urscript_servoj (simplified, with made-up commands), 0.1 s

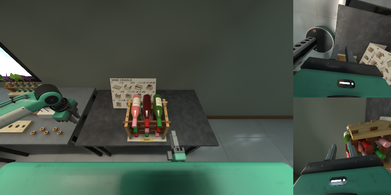R joints 9 45 -92 137 -84 -89 -2, 317 -137 303, 100 4 3, 3 0 -100, 38. L joints 27 81 -36 129 79 -89 -46, 400 400 320, 0 0 -100, 100 0 0, 23. Torso joints 799. Base. Head 0 49. Camera 130 1 826, 65 0 -76, 0 -100 0
right: servoj([0.1580, 0.7773, -1.6054, 2.3926, -1.4635, -1.5600, -0.0380])
right: rq_move(167)
left: servoj([0.4787, 1.4123, -0.6226, 2.2533, 1.3770, -1.5521, -0.7994])
left: rq_move(203)
set_torso([0.799])
set_base([0.000, 0.000, 0.0000])
set_head([-0.0008, 0.8602])

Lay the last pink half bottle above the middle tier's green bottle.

right: servoj([0.1594, 0.8112, -1.6032, 2.4062, -1.4635, -1.5599, -0.0175])
left: servoj([0.4794, 1.4121, -0.6223, 2.2532, 1.3772, -1.5532, -0.7995])
set_head([0.0014, 0.8624])
